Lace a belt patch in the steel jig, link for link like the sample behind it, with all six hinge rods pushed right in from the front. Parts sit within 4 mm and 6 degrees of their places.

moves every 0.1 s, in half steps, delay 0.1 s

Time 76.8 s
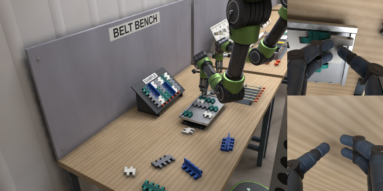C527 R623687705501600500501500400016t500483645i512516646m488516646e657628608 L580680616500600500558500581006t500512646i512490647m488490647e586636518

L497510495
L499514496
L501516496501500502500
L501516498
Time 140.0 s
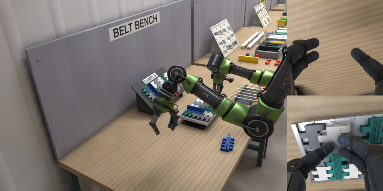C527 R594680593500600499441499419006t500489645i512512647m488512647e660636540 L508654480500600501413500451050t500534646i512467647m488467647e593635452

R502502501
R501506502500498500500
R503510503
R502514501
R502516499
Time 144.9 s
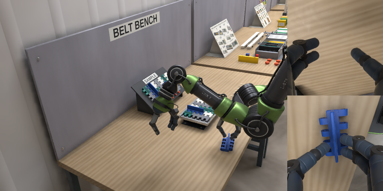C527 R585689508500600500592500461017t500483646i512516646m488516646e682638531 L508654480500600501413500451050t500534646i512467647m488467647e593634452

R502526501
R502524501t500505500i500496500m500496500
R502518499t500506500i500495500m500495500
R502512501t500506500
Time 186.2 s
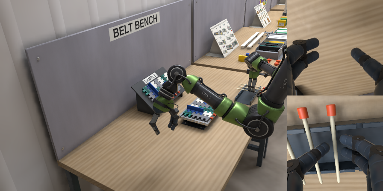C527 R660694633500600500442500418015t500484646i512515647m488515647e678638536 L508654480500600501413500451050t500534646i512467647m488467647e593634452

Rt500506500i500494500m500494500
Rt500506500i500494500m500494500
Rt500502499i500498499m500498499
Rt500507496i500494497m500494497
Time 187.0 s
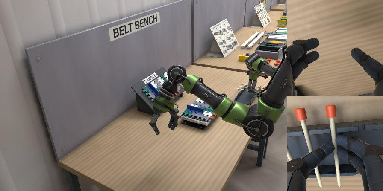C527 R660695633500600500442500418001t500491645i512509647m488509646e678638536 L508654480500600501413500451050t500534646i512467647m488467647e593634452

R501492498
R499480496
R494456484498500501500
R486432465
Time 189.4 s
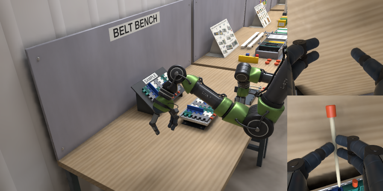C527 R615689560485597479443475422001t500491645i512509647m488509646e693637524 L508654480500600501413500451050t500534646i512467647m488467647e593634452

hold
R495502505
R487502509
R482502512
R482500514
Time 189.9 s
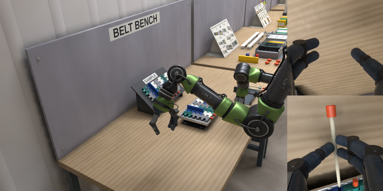C527 R614689561485597479443475422001t500491645i512509647m488509646e692637525 L508654480500600501413500451050t500534646i512467647m488467647e593634452

R479500515
R474500520
R464500528
R452498535
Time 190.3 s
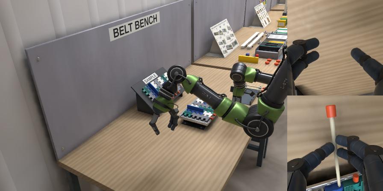C527 R611690563485597479443475422001t500491645i512509647m488509646e688638526 L508654480500600501413500451050t500534646i512467647m488467647e593634452

R444498541
R441498543t500511495i500490495m500491496
R449498536t500504499i500496499m500497499
R464498528t500499500i500501500m500501500
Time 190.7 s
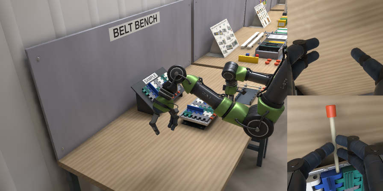C527 R602690570485597479443474422001t500491645i512509647m488509646e679638530 L508654480500600501413500451050t500534646i512467647m488467647e593634452

Rt500498500i500502500m500502500
R497498505t500497500i500503500m500503500
R513498491t500496500i500504500m500504500
R530498479t500493500i500507500m500507500
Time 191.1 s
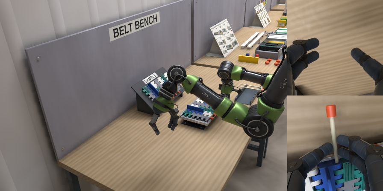C527 R598690573485597479443475422007t500487645i512512647m488512646e674638533 L508654480500600501413500451050t500534646i512467647m488467647e593635452

R553500462
R571500448
R581500445
R582502449
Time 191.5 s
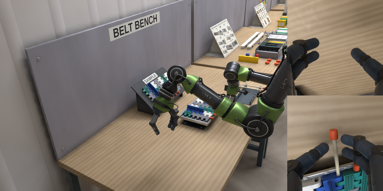C527 R606690567485597479443475422019t500481645i512518647m488518646e681638529 L508654480500600501413500451050t500534646i512467647m488467647e593635452

R572506471
R555510494
R528508511
R499504520
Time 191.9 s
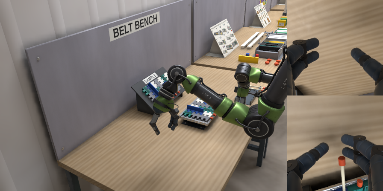C527 R617691563485597479443475422020t500481645i512518647m488518647e693637524 L508654480500600501413500450050t500534646i512467647m488467647e593634452

R474502528
R456498534
R444498541
R439496544
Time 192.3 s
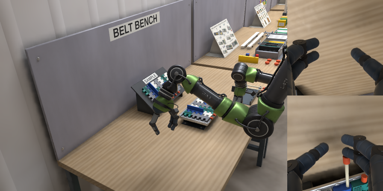C527 R614691567485597479443474422020t500481645i512518647m488518647e689638525 L508654480500600501413500451050t500534646i512467647m488467647e593634452

R441498543
R449498538
R464498528
R477498519
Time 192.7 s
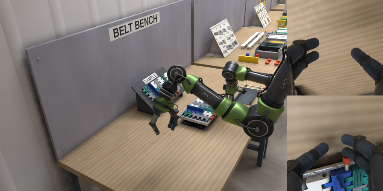C527 R603691574485597479443474422020t500481645i512518647m488518647e678638531 L508654480500600501413500451050t500534646i512467647m488467647e593634452

hold
hold
hold
hold
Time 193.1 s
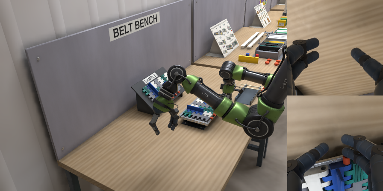C527 R601691576485597479443475422020t500481645i512518647m488518647e675638533 L508654480500600501413500451050t500534646i512467647m488467647e593635452

R507496496
R512494493i500499499
R518486496t500504499i500495499m500497499
R523476508501498498500t500510496i500492497m500493497
R541464533503498497500t500502499i500498499m500498499
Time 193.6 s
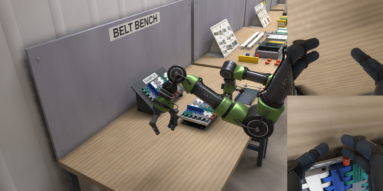C527 R602690576485597479443475422020t500481645i512517647m488518646e676638532 L508654480500600501413500451050t500534646i512467647m488467647e593635452

R563458560505500495500t500505498i500496499m500495499
R587466587508500494500t500496503i500504502m500502502
R603478604510500492500
R613490612510500492500t500496502
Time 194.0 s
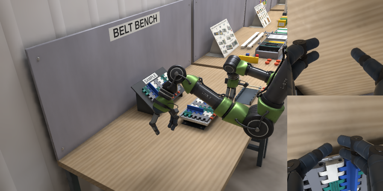C527 R610684584487597481443477421009t500487644i512512645m488513645e678638531 L508654480500600501413500451050t500534646i512467647m488467647e593634452

R616496617512500493500
R618498618513500491500
R618498618513500491500
R618498618513500491500
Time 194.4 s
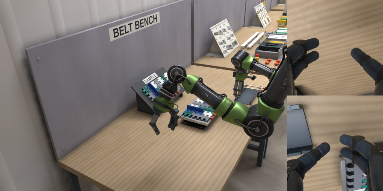C527 R629683602491599487443484420015t500483646i512516647m488515647e679638531 L508654480500600501413500451050t500534646i512467647m488467647e593634452

R617498620513500491500
R617500620515500491500
R616502617515500491500
R608514609513500491500
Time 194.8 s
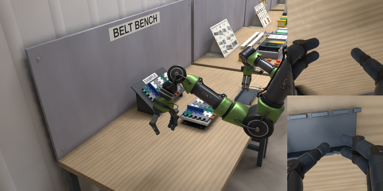C527 R647683622495600493442491419016t500483646i512516647m488515647e678638535 L508654480500600501413500451050t500534646i512467647m488467647e593634452

R595528595510500492500
R571534570508500494500
R546532545507500496500
R524522521
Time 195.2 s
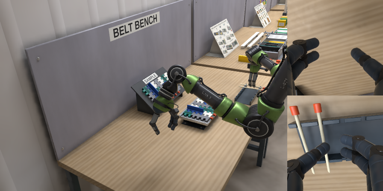C527 R663687638499600498442497419016t500483646i512516647m488515647e677637542 L508654480500600501413500451050t500534646i512467647m488467647e593634452

hold
hold
hold
hold
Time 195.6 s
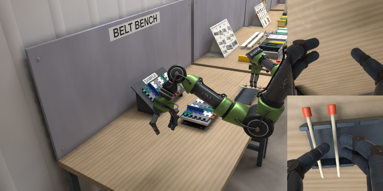C527 R666689641500600500442500419016t500483646i512516647m488515647e677637543 L508654480500600501413500451050t500534646i512467647m488467647e593634452

hold
R501502498
R501508498
R501516498
R501522498
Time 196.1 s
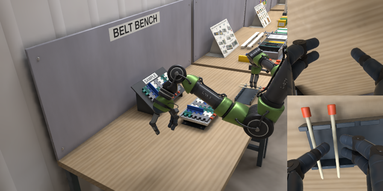C527 R666690641500600500442500419016t500483646i512516647m488515647e677637543 L508654480500600501413500451050t500534646i512467647m488467647e593634452

R502524499
R502522499t500504500i500495500m500496500
R502518499t500505500m500495500
R501512498t500505500i500494500m500495500
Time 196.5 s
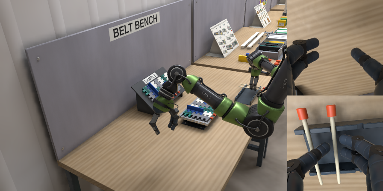C527 R666694641500600500442500419014t500484646i512515647m488515647e677637543 L508654480500600501413500451050t500534646i512467647m488467647e593634452

R501506498t500505500i500494500m500495500
Rt500505500i500494500m500495500
Rt500501500i500499500m500498500
Rt500506497i500495497m500496498
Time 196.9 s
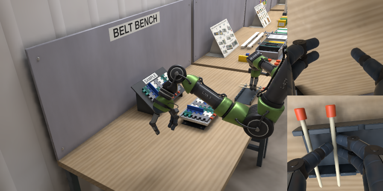C527 R666695641500600500442500419004t500489646i512509648m488510647e677637543 L508654480500600501413500451050t500534646i512467647m488467647e593634452

Rt500512494i500490495m500491496
Rt500516492i500487494m500488494
hold
Ri500487494m500488494
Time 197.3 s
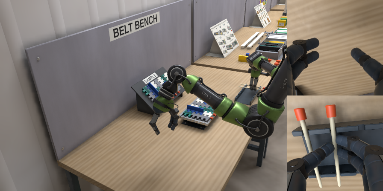C527 R666696641500600500442500419001t500491645i512509647m488509646e677637543 L508654480500600501413500451050t500534646i512467647m488467647e593635452

R501490498
R499480496
R494456484
R484434467498500501500
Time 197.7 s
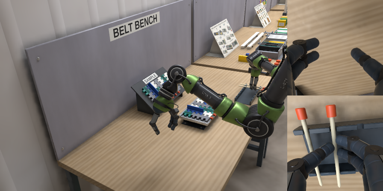C527 R666694641500600500442500419001t500491645i512509647m488509646e677637543 L508654480500600501413500451050t500534646i512467647m488467647e593634452

R465418435495500505500
R449416404492500506500
R435434377490500508500
R424458362487500509500
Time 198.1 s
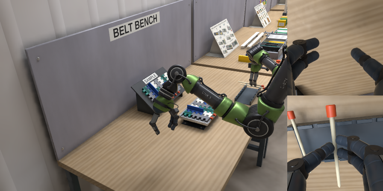C527 R660682630498600498442497419001t500491645i512509647m488509646e678638537 L508654480500600500413500451050t500534646i512467647m488467647e593634452

R420480357485500509500
R418492356485500509500
R415498358485500509500
R415500358487500511500
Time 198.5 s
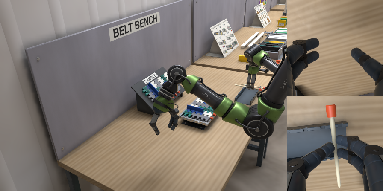C527 R647678608494599491442489419001t500491645i512509647m488509646e682638526 L508654480500600501413500451050t500534646i512467647m488467647e593634452

R413500359487500511500
R412502361487500511500
R415510368485500509500
R420522378485500509500
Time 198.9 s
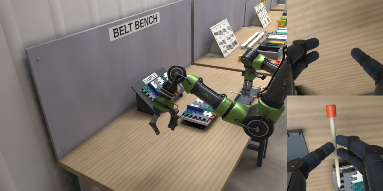C527 R632678585489598485443482420001t500491645i512509647m488509646e689637521 L508654480500600501413500451050t500534646i512467647m488467647e593634452

R439542403
R456560431492500506500
R477558461
R489546480
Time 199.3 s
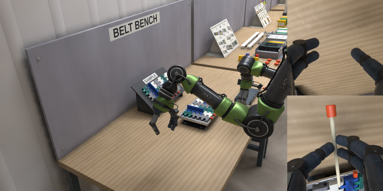C527 R622685570486597480444476421001t500491645i512509647m488509646e693637522 L508654480500600501413500451050t500534646i512467647m488467647e593634452

hold
R501512498
hold
hold
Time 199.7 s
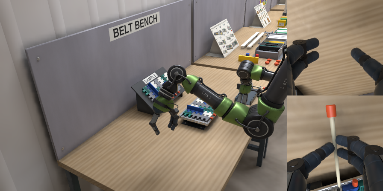C527 R621689569485597479444475421001t500491645i512509647m488509646e694637522 L508654480500600501413500451050t500534646i512467647m488467647e593634452

hold
R500500500498500499500
R498502501
R492502506499500498500
R487502511
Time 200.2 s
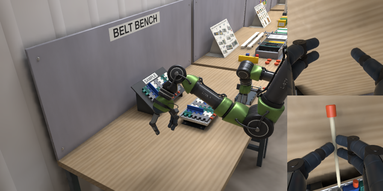C527 R621690569485597479444474422001t500491645i512509647m488509646e693637522 L508654480500600501413500451050t500534646i512467647m488467647e593634452

R482500512
R482500512
R479498515
R475498518
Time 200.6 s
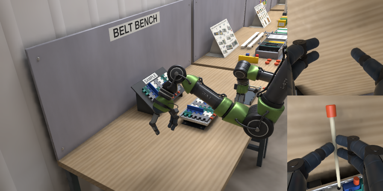C527 R618690571486597479443474422001t500491645i512509647m488509646e690638524 L508654480500600501413500451050t500534646i512467647m488467647e593634452

R464498528
R452498535
R444498541
R441500543t500511495i500490495m500491496
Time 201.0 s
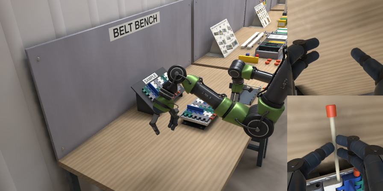C527 R612690575486597478443474422001t500491645i512509647m488509646e684638527 L508654480500600501413500451050t500534646i512467647m488467647e593634452

R451498537t500504499i500496499m500497499
R464498528t500499500i500501500m500501500
Rt500498500i500502500m500502500
R495498503t500497500i500503500m500503500
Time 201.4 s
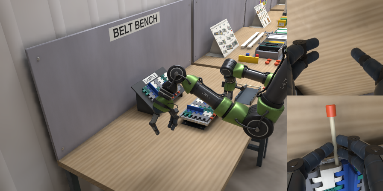C527 R604690581486597478443474422003t500490645i512510647m488510646e675638533 L508654480500600501413500451050t500534646i512467647m488467647e593634452

R513500491t500496500i500504500m500504500
R530500479t500493500i500507500m500506500
R553500462
R571498448m500504500
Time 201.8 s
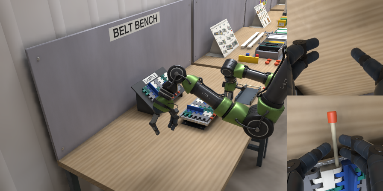C527 R606690580486597479443475422015t500483645i512515647m488515646e676638532 L508654480500600501413500451050t500534646i512467647m488467647e593635452

R581500443
R582500449
R572506471
R555508496
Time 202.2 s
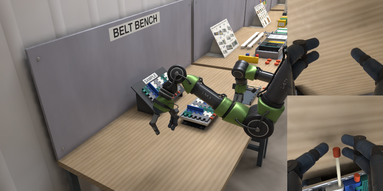C527 R618690571486597479443475422020t500481645i512518647m488518646e688638525 L508654480500600501413500451050t500534646i512467647m488467647e593635452

R527508513
R499504520
R474502526
R458498533
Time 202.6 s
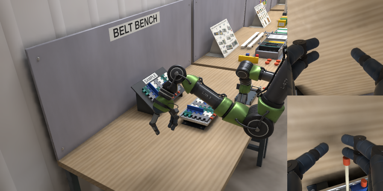C527 R622691573486597478443474422020t500481645i512518647m488518646e692637522 L508654480500600501413500450050t500534646i512467647m488467647e593634452

R446498540
R439498544
R441498543
R449496538
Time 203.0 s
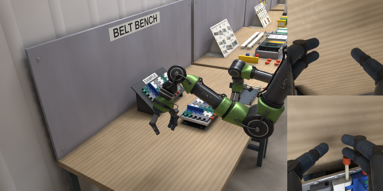C527 R613691580486597478443474422020t500481645i512518647m488518646e683638528 L508654480500600501413500451050t500534646i512467647m488467647e593634452

R462496527
R477498519
hold
R495498503
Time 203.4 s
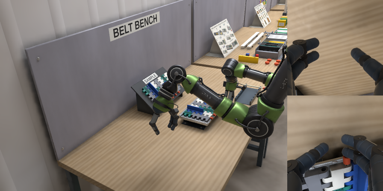C527 R607691584486597478443474422020t500481645i512518647m488518646e676638533 L508654480500600501413500451050t500534646i512467647m488467647e593635452

hold
hold
hold
hold
hold
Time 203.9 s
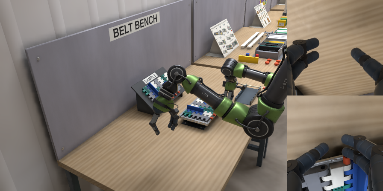C527 R606691584486597479443475422020t500481645i512518647m488518646e675638533 L508654480500600501413500451050t500534646i512467647m488467647e593635452

R509498496
R516496494i500499500
R521488497t500504499i500496499m500497499
R525478509502500501500t500509497i500492497m500493498
R541464533504500499500t500502499i500497499m500498499
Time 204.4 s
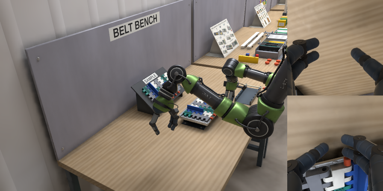C527 R608690584486597479443475422020t500481645i512518647m488518646e677638532 L508654480500600501413500451050t500534646i512467647m488467647e593635452

R563456560507500498500t500505498i500495498m500495498
R587464587508500494500t500496502i500503501m500502501
R603478604510500492500
R611490612510500492500i500504502m500503502
